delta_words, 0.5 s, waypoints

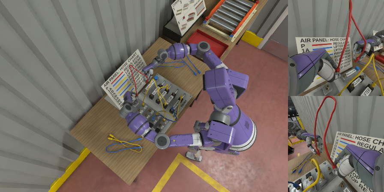R -7 1323 754, -5 74 -67, -100 -3 4, 0, tips 12 37 123, 19 59 125, 6 45 63, -10 44 55. L -86 1323 633, 56 72 41, 58 1 -81, 2, tips 16 -35 124, 16 -59 125, 7 -45 63, -10 -43 56. Base. Camera 2370, -2 90 43, 100 2 0

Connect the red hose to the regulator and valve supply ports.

R left 14 down 81 away 9 cw 13 tipleft 1 open 1t509525489i501474487m500500499r500500500 L left 23 down 83 away 12 ccw 8 close 2t503475490i505523490m500500500r500500500 B500500500
